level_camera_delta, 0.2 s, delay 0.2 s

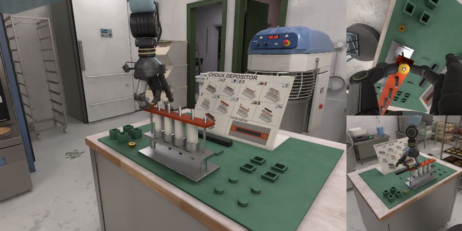R -85 191 776, 2 100 5, 41 -5 91, 24, tips 0 -25 157, 30 109 169, 0 22 160, -30 109 170. Camera 1277, -1 28 96, 100 2 0

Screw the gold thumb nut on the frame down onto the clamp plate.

R500500499500601499485t500505498i500491505m500489495r500498501
